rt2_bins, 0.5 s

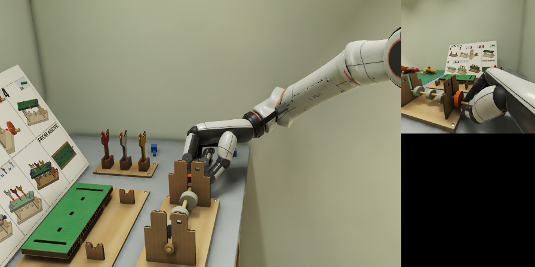R 564 -159 40, 16 71 -69, 94 10 32, 0, tips 22 52 176, 23 79 178, 9 64 89, -14 61 79, -31 59 72. Base. Camera 301 630 534, 27 -87 -41, -96 -29 -1

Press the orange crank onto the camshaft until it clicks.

0 128 126 128 128 128 128 255 128 136 125 130 119 124 128 128 128 128 128 128 128 128 128 128 128 128
